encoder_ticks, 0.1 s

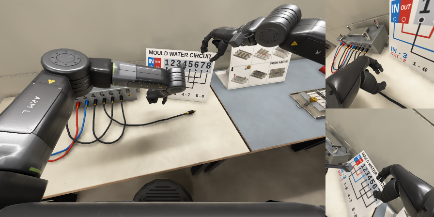R joints 106 57 -97 104 -100 40 -156, 557 -187 310, 29 17 -94, 80 49 34, 34, tips 14 23 125, 24 71 125, 6 72 125, -10 40 66, -21 39 60. L joints 91 6 -107 85 -114 96 -34, 496 16 97, 9 -12 -99, -47 -88 6, 30, tips 15 -24 124, 24 -69 126, 6 -69 125, -10 -40 66, -21 -39 60. Torso joints 363. Base. Head 0 52. Camera 70 -2 588, 61 0 -79, 0 -100 0
3257,2697,942,3227,906,2502,272,34,14,23,125,24,71,125,6,72,125,-10,40,66,-21,39,60,3081,2112,832,3015,754,3143,1666,30,15,-24,124,24,-69,126,6,-69,125,-10,-40,66,-21,-39,60,363,0,0,2048,2048,2641

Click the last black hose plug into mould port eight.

3255,2697,941,3227,904,2501,274,34,15,23,125,24,72,126,6,71,126,-10,40,66,-21,39,60,3074,2065,826,3009,706,3123,1611,30,15,-24,124,24,-69,126,6,-69,125,-10,-40,66,-22,-39,59,364,0,0,2048,2048,2640
